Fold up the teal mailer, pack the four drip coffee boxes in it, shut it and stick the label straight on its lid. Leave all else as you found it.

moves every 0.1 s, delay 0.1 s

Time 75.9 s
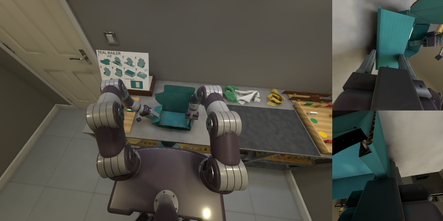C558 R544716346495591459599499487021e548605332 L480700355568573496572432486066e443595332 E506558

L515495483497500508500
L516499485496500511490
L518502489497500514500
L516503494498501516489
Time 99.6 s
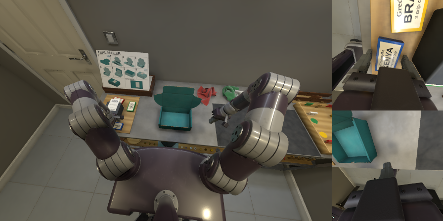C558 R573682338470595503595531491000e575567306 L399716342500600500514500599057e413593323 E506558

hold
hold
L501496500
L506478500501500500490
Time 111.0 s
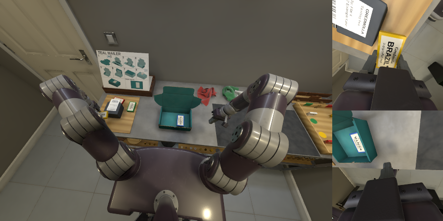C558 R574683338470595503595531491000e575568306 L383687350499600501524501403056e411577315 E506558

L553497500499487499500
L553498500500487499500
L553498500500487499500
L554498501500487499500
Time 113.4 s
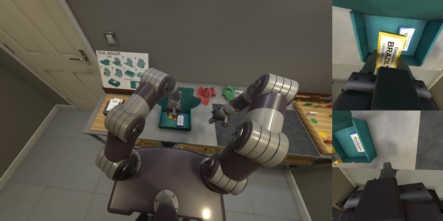C558 R573683338470595503595531491000e575568305 L515692353499600499599501485056e492578319 E506558

L536508497500494499500
L523506498
L509503499
hold
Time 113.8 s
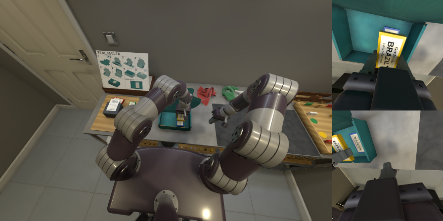C558 R573683338469595503595531491000e574568305 L526694353499600499600501490056e498583319 E506558

L499499499
hold
hold
hold
L498499499
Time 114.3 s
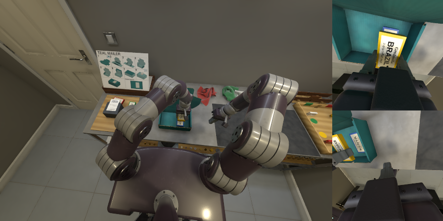C558 R573683338469595503595531491000e575568305 L526694353499600499600501490056e498583319 E506558

hold
hold
hold
L499515498
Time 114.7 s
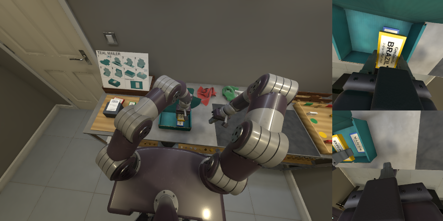C558 R573683338469595503595531491000e575568305 L526694353499600499600501490056e498583319 E506558

L499531498501499499500
L499537499
L498534500501499499500
L499524501
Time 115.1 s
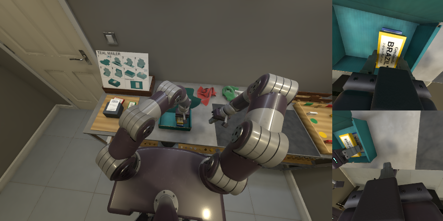C558 R573683338469595503595531491000e575568305 L526709353500600500600500491056e500594322 E506558

L499514500
L499506500
L500501500500500500516
L500500500500500500500
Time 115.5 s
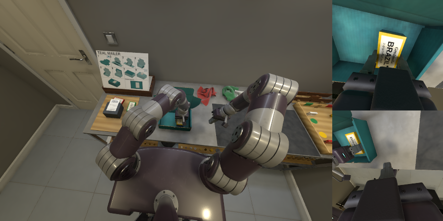C558 R573683338469595503595531491000e575568305 L526713353500600500600500492070e501598322 E506558

hold
hold
L498495499
L494478500
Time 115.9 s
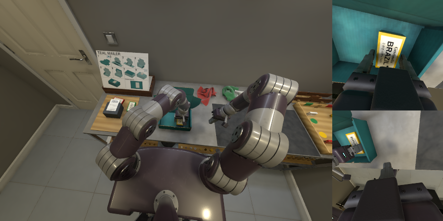C558 R573683338469595503595531491000e575568305 L526713353500600500600500492072e501598322 E506558

L489461501
L479457503
L468461506
L459471507
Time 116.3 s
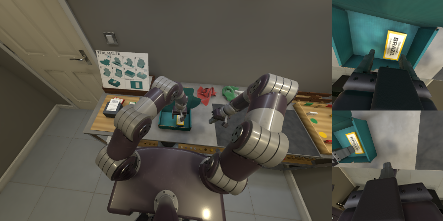C558 R573683338469595503595531491000e575568306 L517696355501600501600499491072e493582321 E506558

L454479507
L451486507
L450492508
L450496509
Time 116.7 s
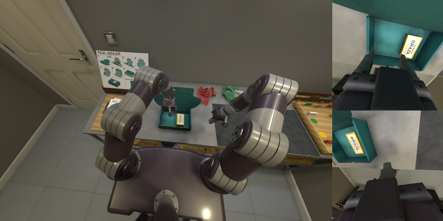C558 R573683338469595503595531491000e575568305 L497690358501600500600499492072e480574323 E506558

L449498509500500501503
L449500509
L449502509500500501496
L448501511
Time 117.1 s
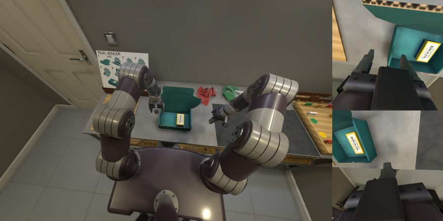C558 R573683338469595503595531491000e575568305 L473690363501600500600499491069e467573326 E506558

L448501513
L450501514
L451502514
L452502518
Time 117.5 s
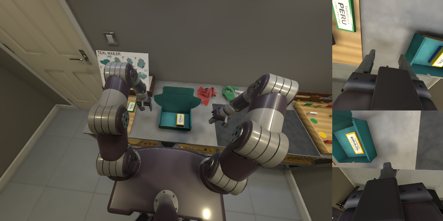C558 R573683338469595503595531491000e575568305 L454691369501600500600499491069e454575329 E506558

L452501521500500501497
L455500525500500501507
L458500528
L459502529
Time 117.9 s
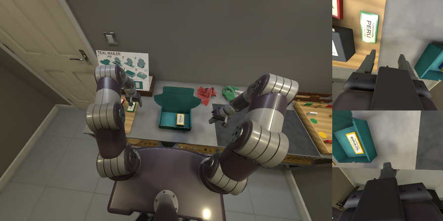C558 R573683338469595503595531491000e575568305 L433691381501600499600499491066e442582333 E506558

L461505528
L468509521
L477511512
L488507505
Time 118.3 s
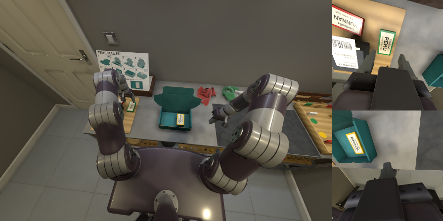C559 R574683338470595503595531491000e575568305 L421695388501600499600499491066e435593337 E506558

L496501501
hold
L500499499501499500500
hold
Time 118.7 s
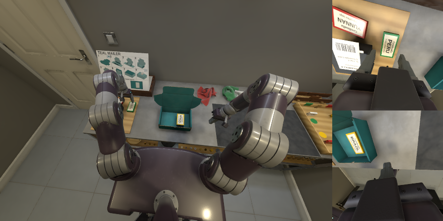C558 R573683338469595503595531491000e575568305 L420695389501600500600499492066e434594337 E506558

hold
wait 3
L501499500
hold
hold
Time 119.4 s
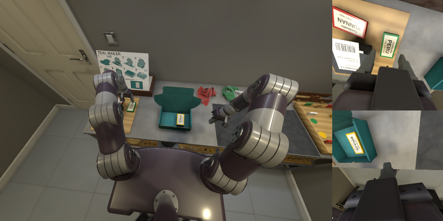C558 R573683338469595503595531491000e575568305 L420696389500600500600500492066e434594337 E506558

hold
L501516498500501500500
L501534498
L502542499500501500500
L502540499500501501500
